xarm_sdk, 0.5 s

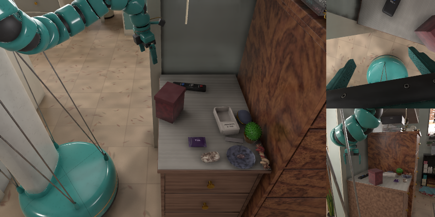R 495 206 855, 14 9 -99, 50 -87 -1, 110. Camera 567 -733 1406, -1 73 -69, 100 0 -1
arm.set_servo_cartesian([495.3, 205.9, 855.0, -179.4, -9.4, 30.0])
arm.set_gripper_position(850)

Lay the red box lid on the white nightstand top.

arm.set_servo_cartesian([538.6, 97.5, 837.4, -180.0, -15.4, 47.1])
